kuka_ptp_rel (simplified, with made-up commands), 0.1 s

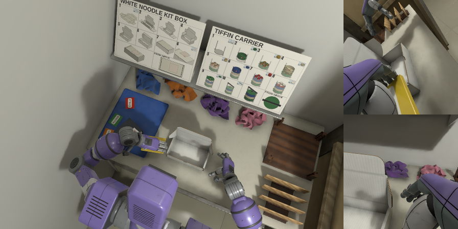R joints 51 63 -26 133 56 -63 65, 457 -157 960, 2 50 -86, 100 -3 0, 96, tips 15 -10 124, 21 103 125, 4 104 125, -12 104 122. L joints 44 50 -14 129 74 -81 -32, 408 172 918, 16 4 -99, -27 96 -1, 96, tips 15 19 119, 21 -112 121, 4 -111 123, -12 -110 120. Torso joints 416. Base. Camera 87 -100 2332, 35 17 -92, 43 -90 -1

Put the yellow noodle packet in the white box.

R: PTP_REL {A1 0.02, A2 -0.03, A3 -0.03, A4 0.05, A5 -0.06, A6 -0.06, A7 0.05}
L: PTP_REL {A1 2.95, A2 -3.29, A3 -4.09, A4 0.13, A5 -2.85, A6 -1.56, A7 2.83}
